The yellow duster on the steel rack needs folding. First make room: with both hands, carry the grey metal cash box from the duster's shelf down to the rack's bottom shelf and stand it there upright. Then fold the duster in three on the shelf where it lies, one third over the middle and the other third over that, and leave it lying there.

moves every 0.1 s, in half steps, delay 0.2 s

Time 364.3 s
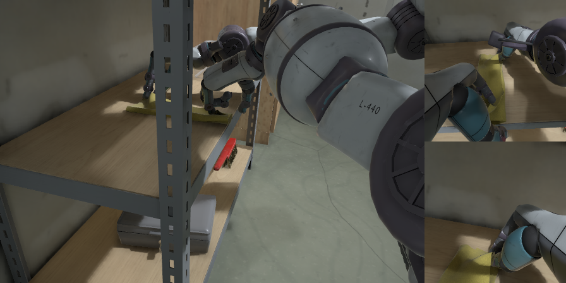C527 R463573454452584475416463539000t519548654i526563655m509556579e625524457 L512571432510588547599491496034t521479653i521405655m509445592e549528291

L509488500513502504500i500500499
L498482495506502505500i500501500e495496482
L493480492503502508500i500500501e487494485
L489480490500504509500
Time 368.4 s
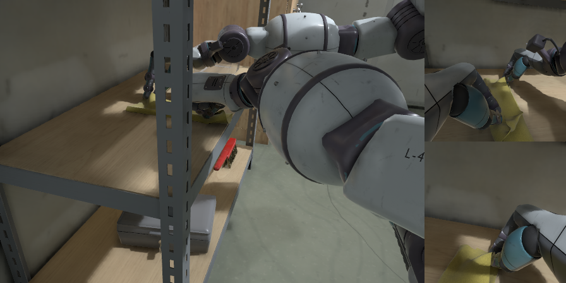C527 R463573454452584475416463539000t519548654i526563655m509556579e625524457 L496572424490577563596524487000t521451654i525436655m509446591e550525274

Lm500500496
Lm500500496
Lm500500496
Lm500500496
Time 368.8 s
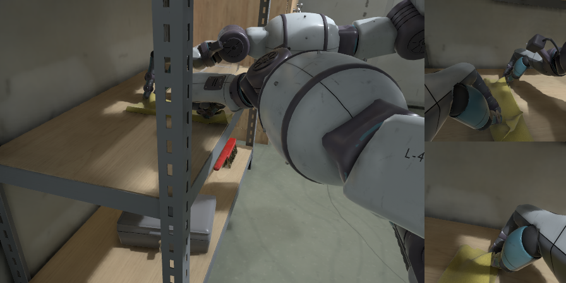C527 R463573454452584475416463539000t519548654i526563655m509556579e625524457 L496572424490577563596524487000t521452654i525437655m509446586e550525274

Lm500499497
Lm500499498
L500506500
L500510500
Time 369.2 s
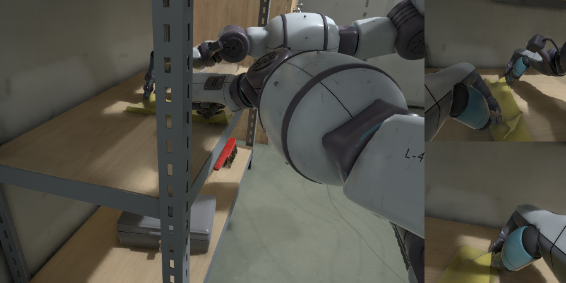C527 R463573454452584475416463539000t519548654i526563655m509556579e625524457 L496572424490577563596524487000t521452654i525437655m509445582e550525274

R501506498 L500512500
L498510499
L498510499
L498506499
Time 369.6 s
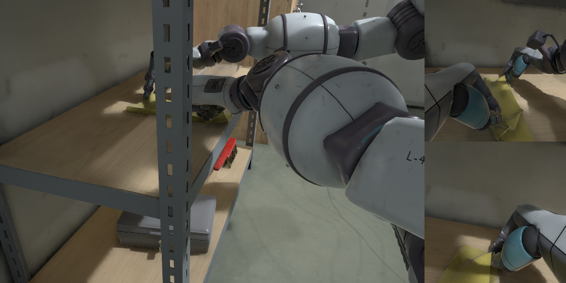C527 R463573454452584475416463539000t519548654i526563655m509556579e625524457 L497573424490577563596524487000t521451654i525437655m509445581e550525274

L499504502
R500508500
R498508504 L496504503
R495506506 L495504506
R492506512501502498500 L491504514
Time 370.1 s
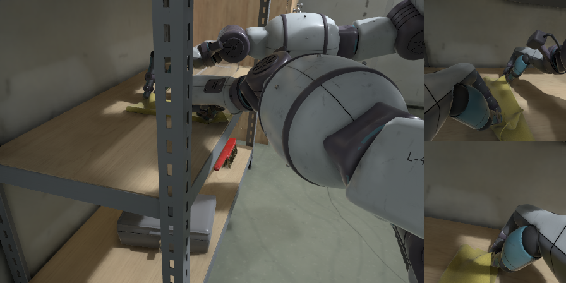C527 R463573454452584475416463539000t519548654i526563655m509556579e625524457 L497573424490577563596524487000t521451654i525437655m509445581e551525274

R490506515 L490504517
R490506517501502498500 L489504519
R489506519501504498500 L487504518
R488506521 L488504521
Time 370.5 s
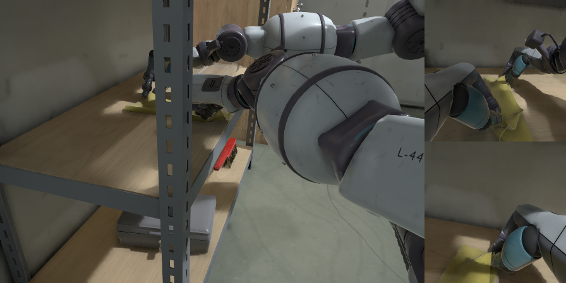C527 R462573457452584476416464540000t519548654i526563655m509556579e623524458 L495573427490577563596524487000t521451654i525437655m509445581e549526278

R489506519501502498500 L488504521
R490506522501502498500 L490504522
R492506521501502498500 L490504520
R494506522501502498500 L494504522
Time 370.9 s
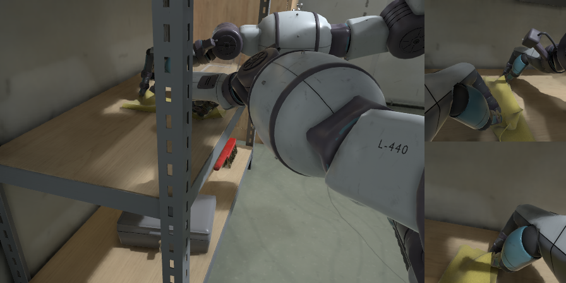C527 R459573460452585477416464541000t519548654i526563655m509556579e620524458 L493573430490577563596524487000t521451654i525437655m509445581e548526281

R496506522501502498500 L496504522
R498506523501504498500 L498504523
R498506523502504496500 L496504522
R497506521 L496504522
